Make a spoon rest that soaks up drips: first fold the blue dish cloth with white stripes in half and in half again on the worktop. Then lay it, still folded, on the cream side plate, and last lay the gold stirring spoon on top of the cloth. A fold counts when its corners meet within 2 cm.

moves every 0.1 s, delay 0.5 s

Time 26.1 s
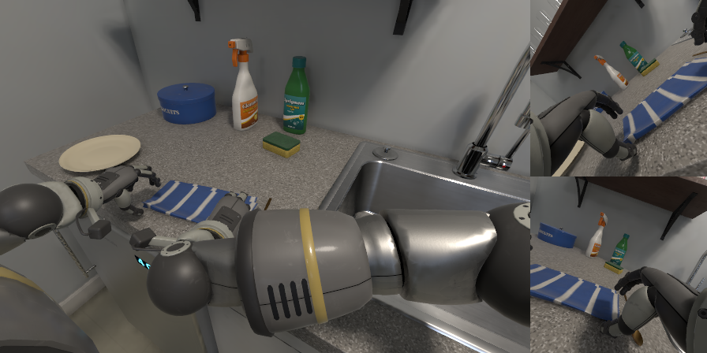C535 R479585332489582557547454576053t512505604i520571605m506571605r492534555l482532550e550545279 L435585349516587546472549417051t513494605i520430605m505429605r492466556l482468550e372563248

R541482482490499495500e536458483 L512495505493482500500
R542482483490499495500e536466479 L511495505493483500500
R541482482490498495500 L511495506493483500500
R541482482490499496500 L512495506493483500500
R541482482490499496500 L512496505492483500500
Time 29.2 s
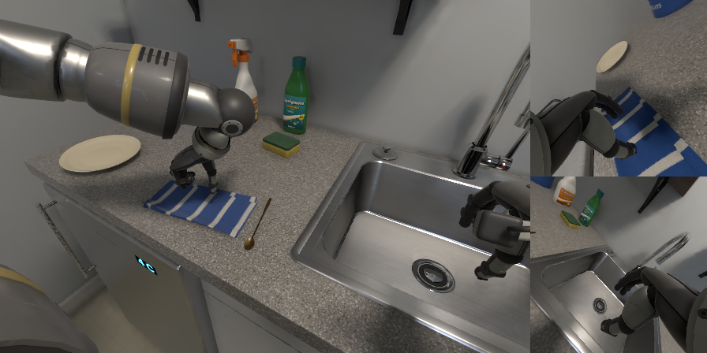C535 R554558296506598517535482592051t512507604i520571605m506571605r492534555l482532550e613524226 L460585355500600500594500467050t513492605i520430605m505429605r492466556l482468550e414514319

hold
L500502500
hold
hold
L500503500
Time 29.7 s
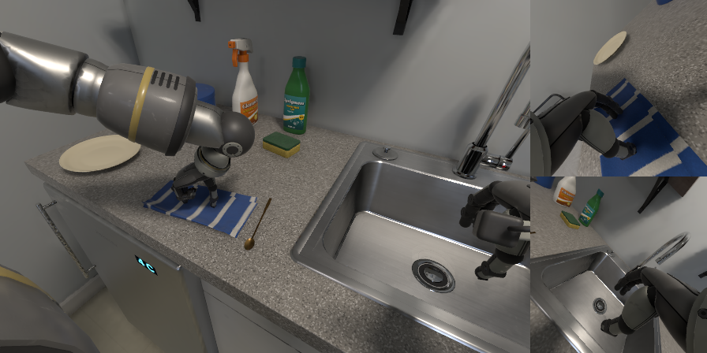C535 R554558296506598517535482592051t512507604i520571605m506571605r492534555l482532550e613524226 L459593354500600500595500470050t513492605i520430605m505429605r492466556l482468550e416516320

Lt500499500i500499500
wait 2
Lt500496500i500504500m500503500
Lt500495500i500505500m500505500
Li500505500
Lt500495500i500505500m500505500
Lt500495500i500505500m500505500
Li500505500
Lt500496500i500505500m500504500
Lt500495500i500505500m500504500
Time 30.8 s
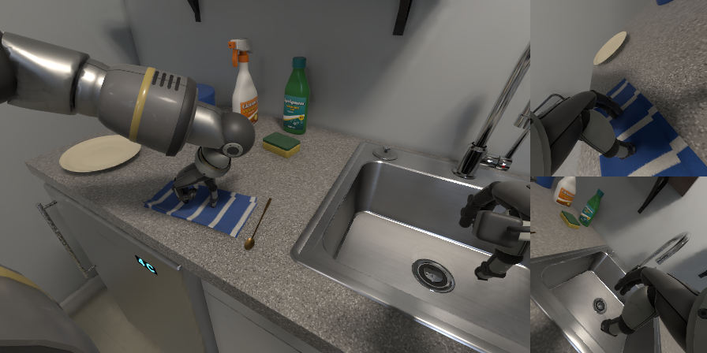C535 R554558296506598517535482592051t512507604i520571605m506571605r492534555l482532550e613524226 L460593354500600500595500470046t512490604i520432605m505432605r492466556l482468550e416516321

Li500505500m500504500
Lt501495500i500505500m500504500
Lt501495500i500505500m500504500
Lt501495500i500505500m500504501
Lt500495500i500505500m500504501
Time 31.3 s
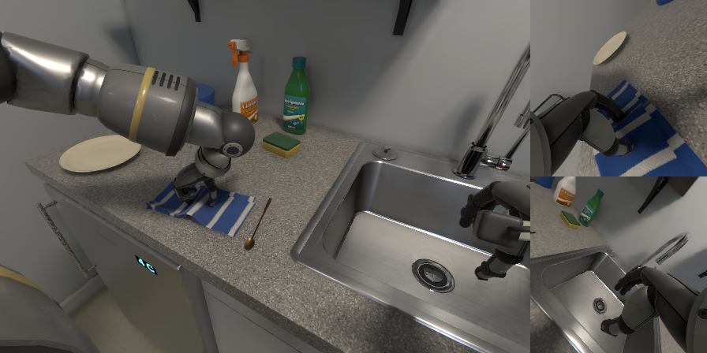C535 R554558296506598517535482592051t512507604i520571605m506571605r492534555l482532550e613524226 L460593354500600500595500470036t512487605i520438605m505438605r492466556l482468550e416516321

Lt500495500i500505500m500505500
Lt500494500i500505500m500505500
Lt500494500i500505500m500505500
Lt500494500i500505500m500505500
Lt500494500i500505500m500505500
